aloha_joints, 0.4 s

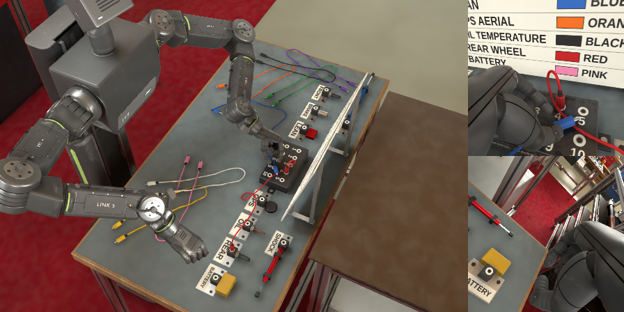R joints -35 118 18 122 60 -39 69, 491 -314 197, 0 0 -100, 100 0 0, 5, tips 15 26 91, 15 52 92, 5 37 62, -8 34 56, -18 32 50. L joints 49 52 -82 119 7 -67 131, 510 148 73, 34 -46 -82, -80 -59 0, 8, tips 13 -25 104, 13 -54 105, 5 -36 62, -9 -34 56, -18 -33 50. Torso joints 701. Base. Camera 908 -805 1381, -31 54 -78, 88 46 -3
[0.863, 0.910, -1.423, 2.080, 0.128, -1.171, 2.279, 0.10, 0.013, -0.025, 0.104, 0.013, -0.054, 0.105, 0.005, -0.036, 0.062, -0.009, -0.034, 0.056, -0.018, -0.033, 0.050, -0.619, 2.065, 0.306, 2.121, 1.046, -0.673, 1.205, 0.07, 0.015, 0.026, 0.091, 0.015, 0.052, 0.092, 0.005, 0.037, 0.062, -0.008, 0.034, 0.056, -0.018, 0.032, 0.050, 0.701, 0.000, 0.000, 0.000]

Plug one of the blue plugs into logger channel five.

[0.870, 0.879, -1.448, 2.043, 0.120, -1.178, 2.297, 0.10, 0.013, -0.024, 0.104, 0.013, -0.055, 0.105, 0.005, -0.037, 0.062, -0.008, -0.034, 0.056, -0.017, -0.033, 0.050, -0.629, 2.064, 0.308, 2.120, 1.036, -0.671, 1.211, 0.06, 0.015, 0.026, 0.091, 0.015, 0.053, 0.091, 0.005, 0.037, 0.062, -0.009, 0.034, 0.055, -0.018, 0.032, 0.050, 0.703, 0.000, 0.000, 0.000]
